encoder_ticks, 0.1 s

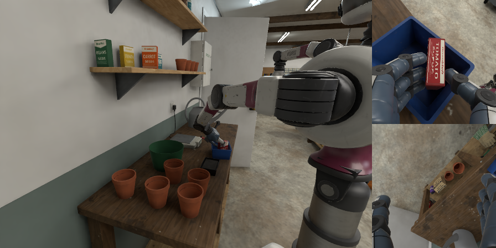R joints 124 23 11 38 -22 -87 -102, 638 -448 1264, 0 0 -100, 0 100 0, 126, tips 0 -75 145, 23 74 147, 0 74 147, -23 74 147. L joints 89 -12 -3 38 63 -54 -22, 664 -37 954, 8 -71 -70, -99 -11 0, 25, tips 0 24 145, 23 -20 146, 0 -19 147, -23 -19 147. Torso joints 349. Camera -172 621 1378, 86 -42 -27, -44 -90 2
3464,2312,2170,2478,1799,1063,888,126,0,-75,145,23,74,147,0,74,147,-23,74,147,3056,1916,2013,2481,2762,1437,1792,25,0,24,145,23,-20,146,0,-19,147,-23,-19,147,349

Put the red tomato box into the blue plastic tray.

3464,2312,2170,2478,1799,1062,888,126,0,-75,145,23,74,147,0,74,147,-23,74,147,3055,1916,2013,2481,2762,1437,1793,51,0,40,145,23,-37,146,0,-36,147,-23,-36,147,349
